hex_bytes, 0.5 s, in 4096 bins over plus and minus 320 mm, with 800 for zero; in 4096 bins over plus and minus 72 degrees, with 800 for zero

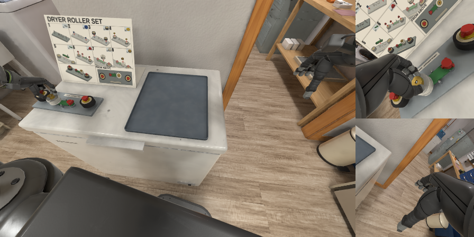R 337 230 289, 0 100 0, 30 0 95, 81, tips 13 -10 103, 18 89 104, 3 89 105, -11 90 102, -24 88 86. L -558 405 421, -1 100 -3, -21 -3 -98, 17, tips 14 -25 104, 20 -54 105, 4 -55 105, -8 -34 49, -18 -34 44. Base. Camera 1322, 0 81 59, 100 0 0

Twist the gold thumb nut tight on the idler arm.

8068038008008008000008008008008008008008008008008008008008008008007F98017FD80B8036FABB97FD8748248057C480E7FF7B88168008028097FF800809800800800
